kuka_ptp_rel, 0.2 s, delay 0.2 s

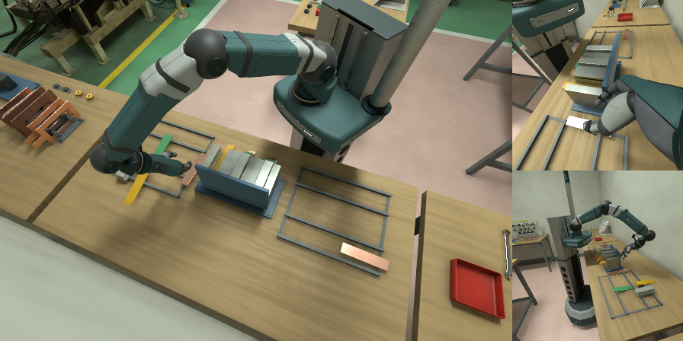R joints 9 61 66 94 -106, 510 -107 151, -49 -51 -71, -44 84 -30, 24, tips 15 20 124, 15 74 126, 6 43 74. Torso joints 743. Base. Camera 575 398 842, -30 -40 -87, -80 60 -1

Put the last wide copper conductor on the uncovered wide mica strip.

PTP_REL {A1 0.67, A2 4.96, A3 -3.11, A4 -0.66, A5 -1.52}
